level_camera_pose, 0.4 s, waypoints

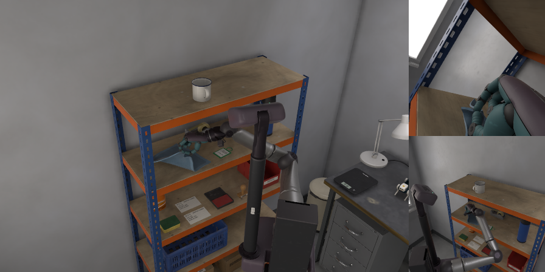R -102 991 1366, -55 82 -12, -83 -56 0, 0, tips 17 37 106, 19 51 108, 7 45 62, -10 43 56, -22 41 51. Camera 1429, 0 55 84, 100 0 0
R474748592445582488417444500000t500500500i500500500m500500500r500500500l500500500

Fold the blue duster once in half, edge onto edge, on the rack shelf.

R481750594450585482415448490000t501505498i501493495m500500501l501499501
